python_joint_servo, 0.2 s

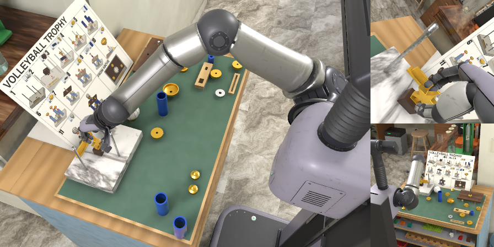R joints 124 -5 25 81 -77 -25 77, 608 22 100, 0 0 -100, 100 4 0, 26, tips 12 20 104, 20 58 105, 5 59 105, -8 34 55. Torso joints 747. Base. Camera 207 372 866, 19 -53 -83, -94 -33 -1
arm.servo_j([2.165, -0.091, 0.442, 1.407, -1.340, -0.437, 1.352])
arm.gripper.move(0.026)
arm.move_thumb(0.012, 0.020, 0.104)
arm.move_index(0.020, 0.058, 0.105)
arm.move_middle(0.005, 0.059, 0.105)
arm.move_ring(-0.008, 0.034, 0.055)
torso.move(0.747)
base.move(0.000, 0.000, 0.000)

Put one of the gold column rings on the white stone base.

arm.servo_j([2.195, -0.069, 0.470, 1.417, -1.310, -0.467, 1.306])
arm.gripper.move(0.027)
arm.move_thumb(0.012, 0.019, 0.104)
arm.move_ring(-0.008, 0.034, 0.056)
